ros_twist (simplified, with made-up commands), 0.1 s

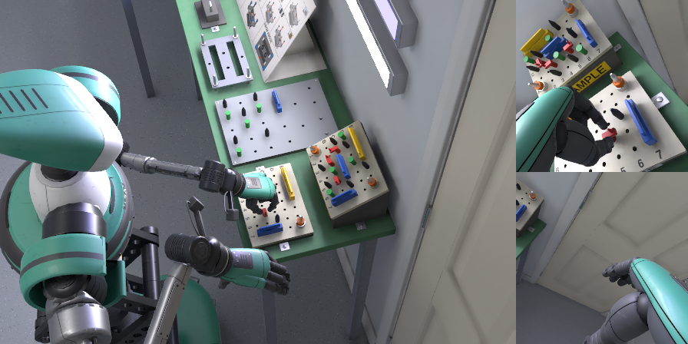R 350 -225 341, 0 0 -100, 100 0 0, 96, tips 15 -12 123, 21 106 124, 4 106 125, -13 107 122, -28 104 102. L 410 102 39, 6 1 -100, -99 -14 -6, 4, tips 15 -34 124, 15 -61 125, 6 -45 62, -11 -43 56, -22 -42 50. Base. Camera 336 -831 1652, 4 55 -84, 99 -14 -4

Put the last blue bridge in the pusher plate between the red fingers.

right_twist: {linear: {x: 0.000, y: 0.000, z: 0.000}, angular: {x: 0.00, y: 0.00, z: 0.00}}
right_gripper: {position: 0.096}
right_thumb: {thumb_x: 0.000, thumb_y: 0.000, thumb_z: 0.000}
right_index: {index_x: 0.000, index_y: 0.000, index_z: 0.000}
right_middle: {middle_x: 0.000, middle_y: 0.000, middle_z: 0.000}
right_ring: {ring_x: 0.000, ring_y: 0.000, ring_z: 0.000}
right_little: {little_x: 0.000, little_y: 0.000, little_z: 0.000}
left_twist: {linear: {x: 0.027, y: 0.104, z: 0.069}, angular: {x: 0.00, y: 0.00, z: 0.00}}
left_gripper: {position: 0.007}
left_thumb: {thumb_x: 0.009, thumb_y: 0.006, thumb_z: 0.000}
left_index: {index_x: 0.006, index_y: -0.017, index_z: 0.000}
left_middle: {middle_x: 0.000, middle_y: 0.010, middle_z: 0.050}
left_ring: {ring_x: 0.000, ring_y: 0.010, ring_z: 0.040}
left_little: {little_x: 0.010, little_y: 0.010, little_z: 0.040}
cmd_vel: {linear: {x: 0.000, y: 0.000}, angular: {z: 0.00}}
